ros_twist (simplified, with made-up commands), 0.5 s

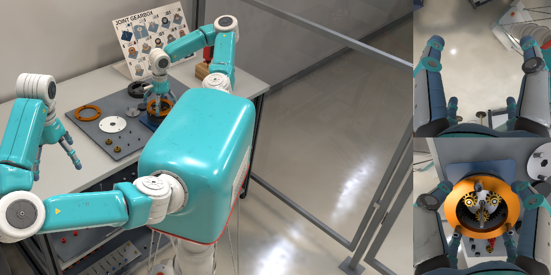R 316 -382 953, 0 1 -100, 24 -97 -1, 107, tips 0 -61 125, 60 0 124, 0 60 124, -60 0 125. L 321 270 1205, 0 0 -100, 0 -100 0, 126, tips 0 73 123, 73 0 123, 0 -73 123, -73 0 123. Base. Camera -266 888 1947, 21 -74 -64, -94 -33 6

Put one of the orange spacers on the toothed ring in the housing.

right_twist: {linear: {x: 0.000, y: -0.001, z: -0.024}, angular: {x: 0.00, y: 0.00, z: 0.00}}
right_gripper: {position: 0.092}
right_thumb: {thumb_x: 0.000, thumb_y: 0.000, thumb_z: 0.000}
right_index: {index_x: -0.002, index_y: -0.002, index_z: 0.000}
right_middle: {middle_x: 0.000, middle_y: 0.000, middle_z: 0.000}
right_ring: {ring_x: 0.000, ring_y: -0.002, ring_z: -0.002}
left_twist: {linear: {x: 0.000, y: 0.000, z: 0.000}, angular: {x: 0.00, y: 0.00, z: 0.00}}
left_gripper: {position: 0.126}
left_thumb: {thumb_x: 0.000, thumb_y: 0.000, thumb_z: 0.000}
left_index: {index_x: 0.000, index_y: 0.000, index_z: 0.000}
left_middle: {middle_x: 0.000, middle_y: 0.000, middle_z: 0.000}
left_ring: {ring_x: 0.000, ring_y: 0.000, ring_z: 0.000}
cmd_vel: {linear: {x: 0.000, y: 0.000}, angular: {z: 0.000}}
